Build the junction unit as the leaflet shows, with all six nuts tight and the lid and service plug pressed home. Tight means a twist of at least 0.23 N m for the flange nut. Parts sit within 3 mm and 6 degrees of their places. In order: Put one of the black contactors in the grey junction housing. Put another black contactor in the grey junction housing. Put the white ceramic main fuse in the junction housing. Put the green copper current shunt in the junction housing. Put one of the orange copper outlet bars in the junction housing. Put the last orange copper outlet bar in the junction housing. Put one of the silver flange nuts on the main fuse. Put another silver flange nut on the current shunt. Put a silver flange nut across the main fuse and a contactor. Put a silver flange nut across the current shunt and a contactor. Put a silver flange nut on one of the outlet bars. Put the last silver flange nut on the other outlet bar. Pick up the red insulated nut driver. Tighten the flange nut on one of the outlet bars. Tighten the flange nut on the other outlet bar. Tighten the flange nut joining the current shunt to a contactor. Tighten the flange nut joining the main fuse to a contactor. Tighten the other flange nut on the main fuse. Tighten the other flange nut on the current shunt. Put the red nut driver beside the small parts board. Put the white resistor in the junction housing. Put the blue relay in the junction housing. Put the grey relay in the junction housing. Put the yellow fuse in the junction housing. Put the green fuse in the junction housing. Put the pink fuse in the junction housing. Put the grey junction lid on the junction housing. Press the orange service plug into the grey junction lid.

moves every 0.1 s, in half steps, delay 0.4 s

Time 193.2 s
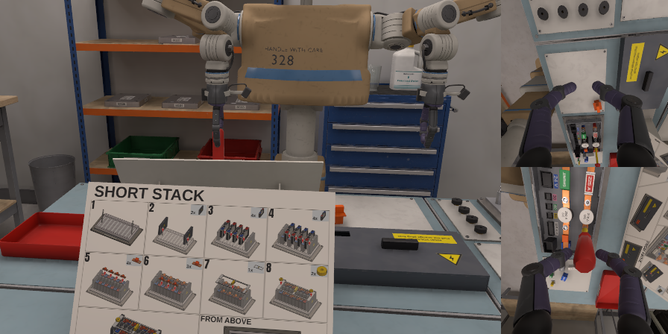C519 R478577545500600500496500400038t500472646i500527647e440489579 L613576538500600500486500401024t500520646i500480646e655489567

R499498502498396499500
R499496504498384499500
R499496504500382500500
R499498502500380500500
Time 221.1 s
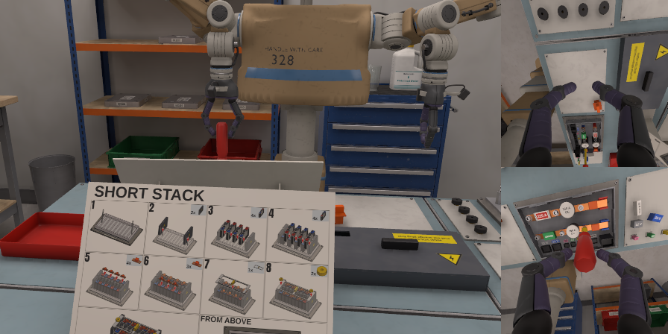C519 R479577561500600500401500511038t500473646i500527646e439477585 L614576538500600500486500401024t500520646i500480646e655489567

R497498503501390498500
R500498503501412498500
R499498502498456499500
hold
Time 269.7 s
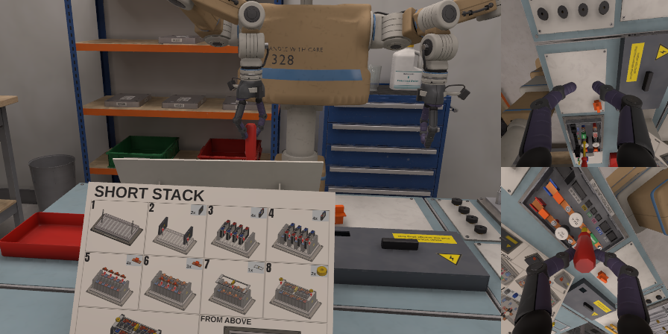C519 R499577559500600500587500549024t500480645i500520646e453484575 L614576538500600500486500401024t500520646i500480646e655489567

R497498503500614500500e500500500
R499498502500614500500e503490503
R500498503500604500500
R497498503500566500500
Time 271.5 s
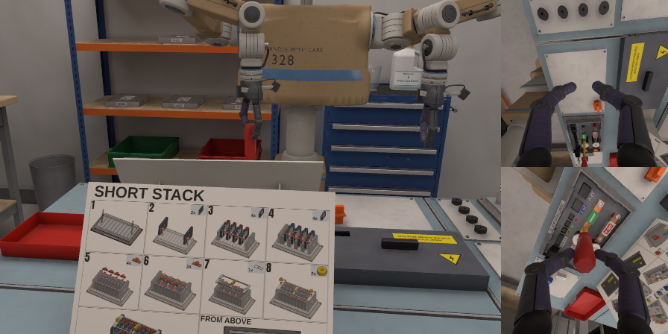C519 R499577560500600500541500409032t500476646i500524646e452487574 L614576538500600500486500401024t500520646i500480646e655489567

R497498503500466500500t500499500
R497498503500434500500e503488503
R497498503500402500500
R497496503500388500500
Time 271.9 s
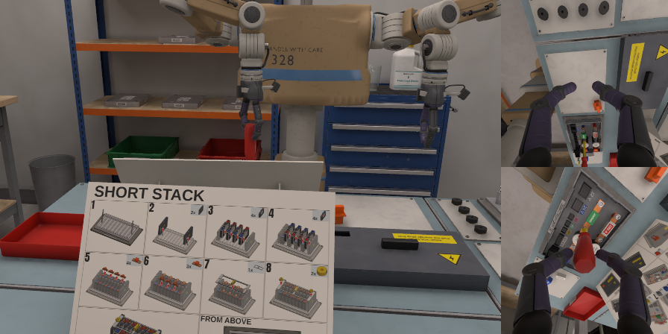C519 R499577559500600500545500411037t500473646i500526646e452487574 L614576538500600500486500401024t500520646i500480646e655489567

R497498503501388498500e505486504
R497498503501386498500
R499496502498386499500
R500498503498388499500
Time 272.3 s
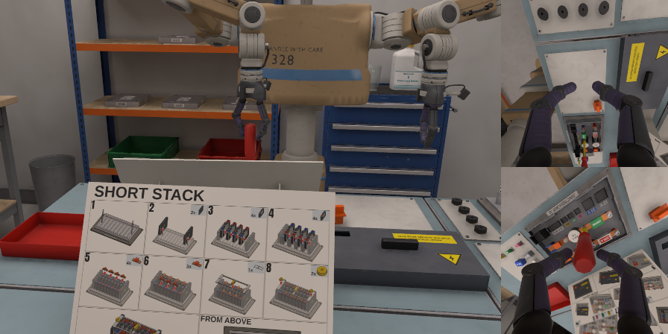C519 R499577559500600500590500455037t500473646i500527646e453484575 L614576538500600500486500401024t500520646i500480646e655489567

R497498503500386500500e512486505
R497498503500386500500
R497498503500386500500
R497496503500386500500
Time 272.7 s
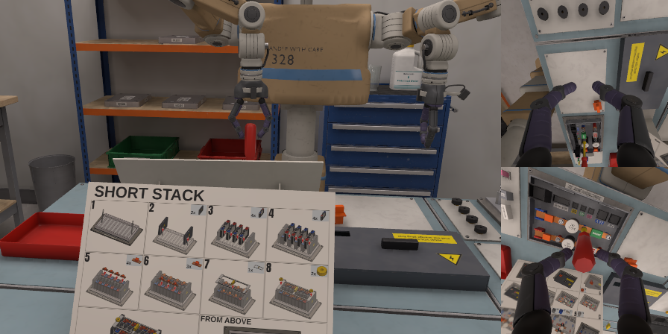C519 R499577559500600500593500537038t500473646i500527646e454481576 L614576538500600500486500401024t500520646i500480646e655489567

R497498503500388500500e509484505
R497498503498390499500
R497498503498388499500
R499498502500388500500e512486505
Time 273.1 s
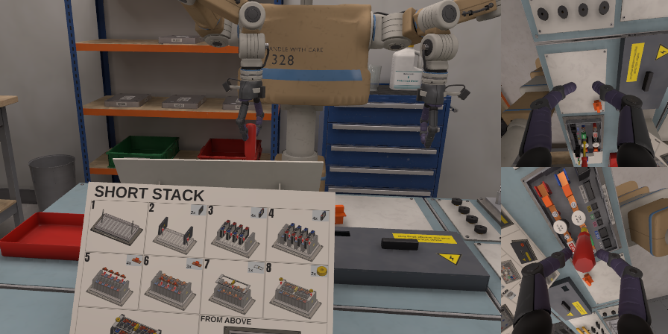C519 R499577559500600500533500595038t500473646i500527646e456478577 L614576538500600500486500401024t500520646i500480646e655489567

R499496502500388500500
R497496503500386500500
R497498503500386500500
R497498503500388500500e513486506
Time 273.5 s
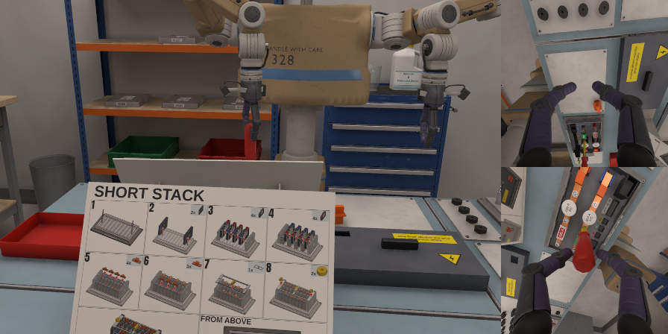C519 R499577559500600500452500588038t500473646i500527646e458475578 L614576538500600500486500401024t500520646i500480646e655489567

R499498502498388499500
R497498503500388497500e500500500
R499498504500388500500
R497498503500386500500e503502500
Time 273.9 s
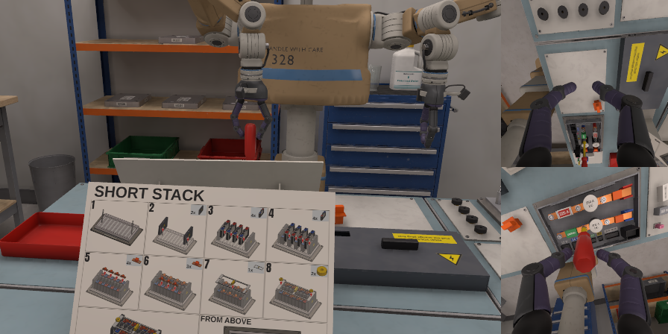C519 R499577559499600500402499522038t500473646i500527646e460472579 L614576538500600500486500401024t500520646i500480646e655489567

R497498503500386500500e495508496
R497496503500386500500
R497498503500396500500
R500498503500434500500
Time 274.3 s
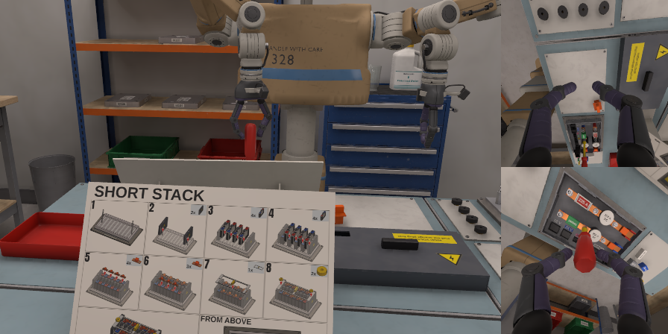C519 R499577559500600500418500442038t500473646i500527646e461471580 L614576538500600500486500401024t500520646i500480646e655489567

hold
hold
R497498503500500500500
hold
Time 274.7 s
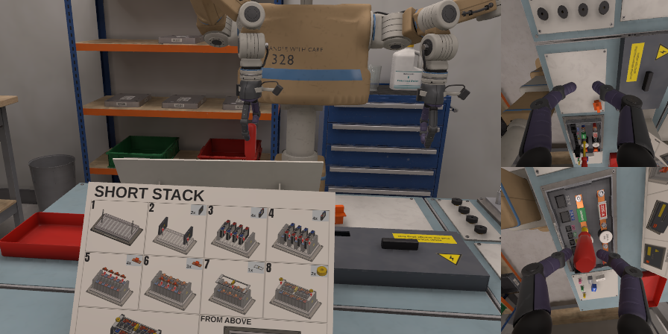C519 R499577560500600500475500403038t500473646i500527646e461470580 L614576538500600500486500401024t500520646i500480646e655489567

Rt500504500i500496500
R497498503
R496498502501502498500t500504500i500496500
R496498502501512498500t500504500i500496500
R497498503500528500500t500507498i500489497
R499498504500562500500t500502500i500497500
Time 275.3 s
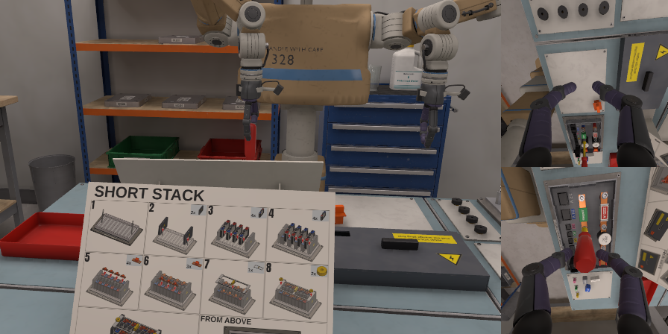C519 R499577560500600500477500403033t500475646i500524646e462470580 L614576538500600500486500401024t500520646i500480646e655489567

R499498504500596500500t500510496i500484494
R499498502499608502500t500520491i500470486
R499498502499612502500t500524489i500466482
R497496503500614500500t500521491i500469485e493512496
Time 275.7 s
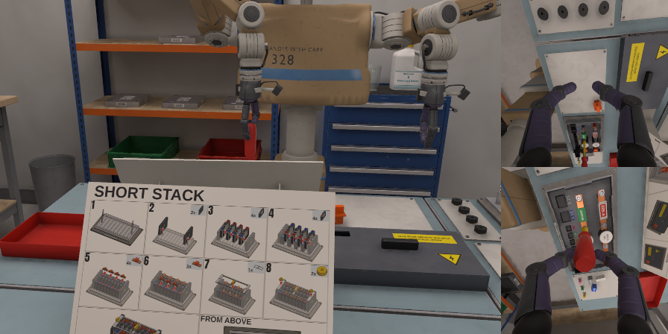C519 R499577560500600500453501412026t500478646i500521646e460472579 L614576538500600500486500401024t500520646i500480646e655489567

R497496503500614500500i500470486
R499496504499616502500t500520492i500471487
R497498503499612502500t500519492i500472487
R497498503500614500500t500519493e494512495
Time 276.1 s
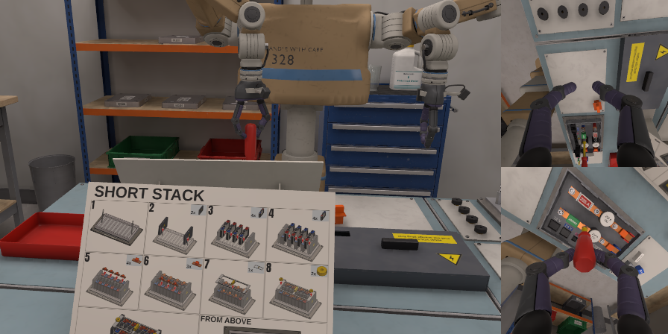C519 R499577559500600500403500474023t500480645i500520646e458475578 L614576538500600500486500401024t500520646i500480646e655489567

R499498502500614500500t500518493i500473488
R499498502499614502500
R499496504499616502500
R499498504500614500500t500517494i500474489
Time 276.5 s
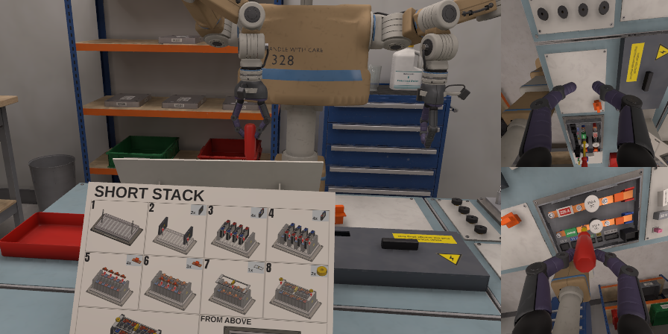C519 R499577559500600500417500556023t500480645i500520646e456478577 L614576538500600500486500401024t500520646i500480646e655489567

R497498503500614500500e494512495
R497498503500614500500i500475490
R499498504500612500500t500516494i500476490
R499498504500612500500i500477490
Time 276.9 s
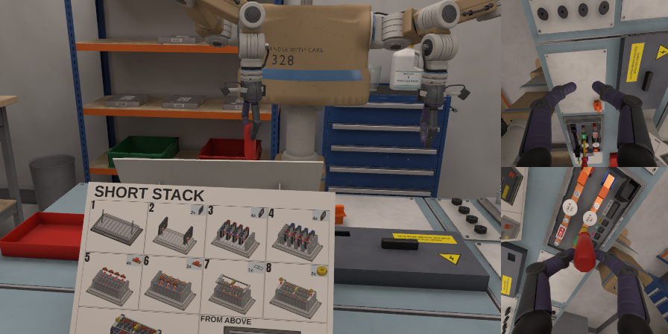C519 R499577559500600500487500599024t500480645i500520646e454481576 L614576538500600500486500401024t500520646i500480646e655489567

R497498503500614500500t500514495i500478491e498512496
R499498502500616500500
R497498503500614500500i500479492
R499498504500612500500
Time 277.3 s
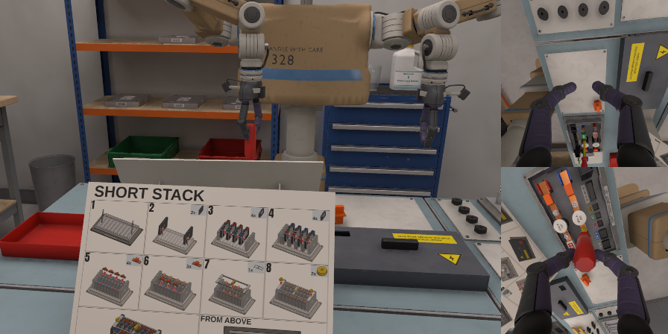C519 R499577560500600500557500582024t500480645i500520646e453483575 L614576538500600500486500401024t500520646i500480646e655489567

R499498504500612500500t500513495e504496501
R499498502500612500500i500480492
R497498503500614500500e498504499
R497498503500614500500
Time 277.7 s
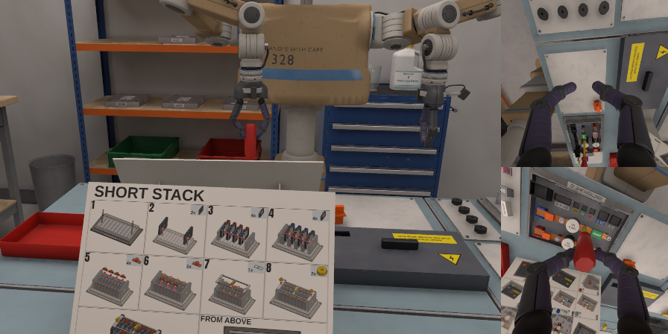C519 R499577559500600500600500500024t500480645i500520646e452487574 L614576538500600500486500401024t500520646i500480646e655489567

R499498504500604500500
R497498503500566500500
hold
R499498502498504499500
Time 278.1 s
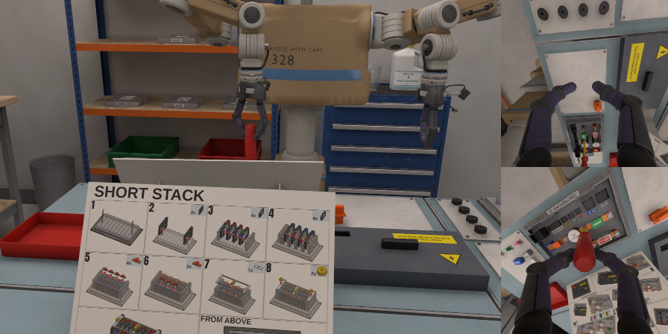C519 R499577559500600500566500425024t500480645i500520646e452487574 L614576538500600500486500401024t500520646i500480646e655489567

hold
R499498504
hold
Rt500510497i500484495
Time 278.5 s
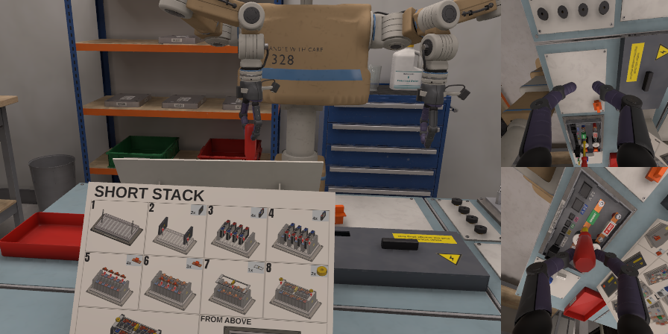C519 R499577559500600500541500409024t500480645i500520646e451488574 L614576538500600500486500401024t500520646i500480646e655489567

Rt500503499i500494499
Rt500499500i500501500
R497498503t500497500i500503500
Rt500496500i500504500
hold
Ri500503500
Rt500498500
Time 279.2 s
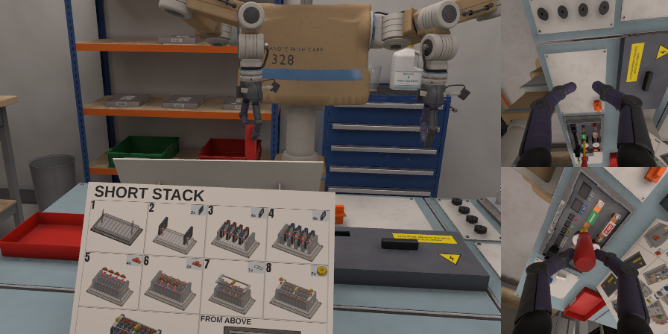C519 R499577559500600500541500409027t500478646i500522646e451488574 L614576538500600500486500401024t500520646i500480646e655489567

R499496502500498500500i500502500
R499498502500484500500
R497498503500466500500t500499500e503490503
R497498503500434500500
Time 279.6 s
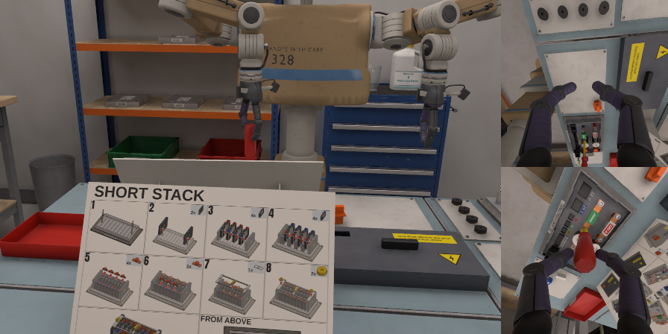C519 R499577559500600500541500409034t500474646i500525646e451488574 L614576538500600500486500401024t500520646i500480646e655489567

R497498503500404500500
R499498504500392500500
R499498504500390500500e507486504
R497498503500390500500
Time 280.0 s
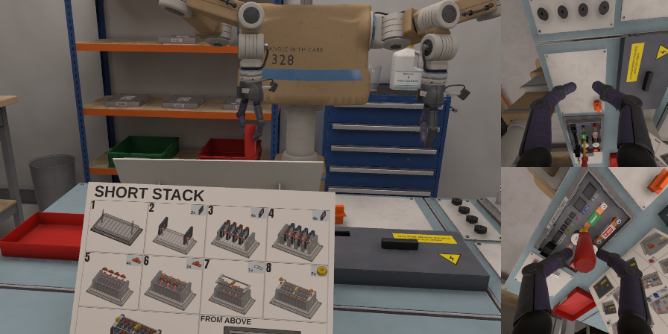C519 R499577559500600500565500424037t500473646i500526646e452487574 L614576538500600500486500401024t500520646i500480646e655489567

R499496502500390500500
R499496502501390498500
R497498503500388500500e507484504
R497498503500390500500
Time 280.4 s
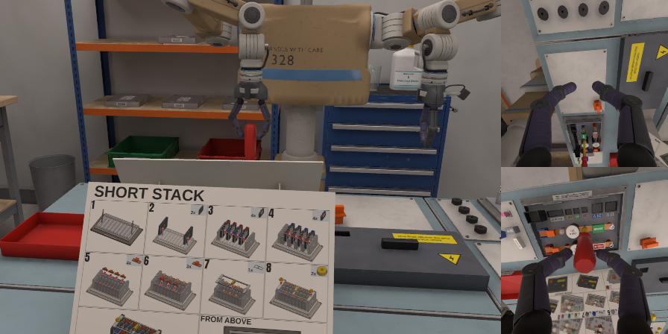C519 R499577560500600500600500496037t500473646i500526646e453484575 L614576538500600500486500401024t500520646i500480646e655489567

R499498504500388500500
R499498504498390499500
R497498503498388499500e508484506
R497498503500388500500
